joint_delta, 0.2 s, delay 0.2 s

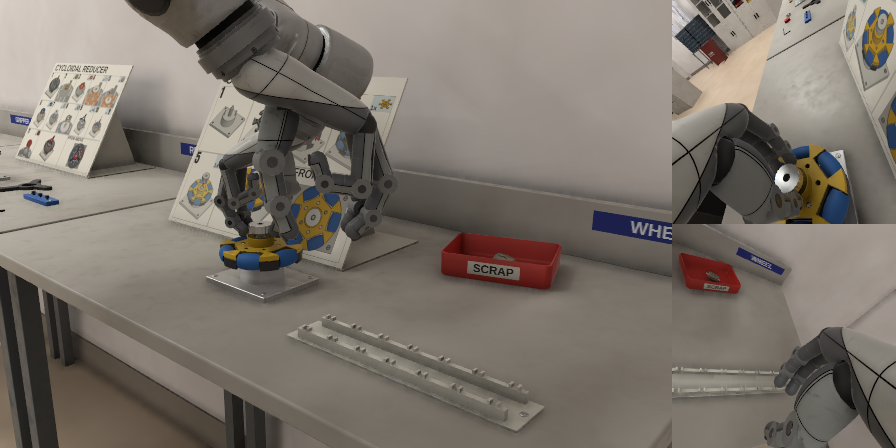R joints 108 54 -111 139 -126 75 -53, 449 -162 968, 0 0 -100, 98 -20 0, 38, tips 14 23 134, 25 78 136, 7 78 135, -11 44 71. L joints 87 39 -97 110 111 -93 -138, 490 148 883, 0 0 -100, 74 -67 0, 27, tips 15 -28 134, 27 -72 135, 7 -72 136, -11 -47 60. Torso joints 729. Camera 243 -661 1114, 39 88 -26, 91 -40 0

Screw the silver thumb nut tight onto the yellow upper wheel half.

R498497498500495501505501t500499500i500500500m500500500r500500500 L465579534447639655779513t499506501i499493500m500494500r500503507 T503
